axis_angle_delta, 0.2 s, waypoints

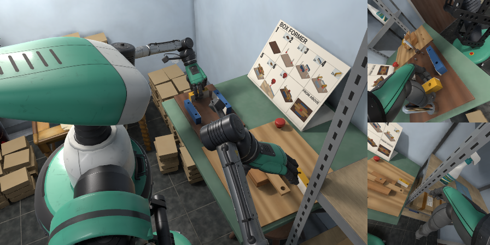R 380 -104 1140, 0 0 -100, 100 0 0, 96, tips 15 -12 123, 21 106 124, 4 106 125, -13 107 122, -28 104 102. L 361 569 848, 2 -1 -100, -21 98 -2, 31, tips 14 -25 124, 23 -70 125, 6 -70 125, -10 -42 57, -22 -42 52. Base. Camera 165 -477 1743, 9 70 -71, 98 -20 -8

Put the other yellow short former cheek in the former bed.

right position: 0.0 0.0 0.0; index: 0.0 0.0 0.0; ring: 0.0 0.0 0.0
left position: 0.0 0.0 0.5; gripper: 3.2; thumb: 0.1 0.1 0.0; index: 0.0 0.0 0.0; middle: 0.0 0.1 0.0; ring: 0.0 0.2 0.5; little: 0.1 0.2 0.4
base: 0.0 0.0 0.0
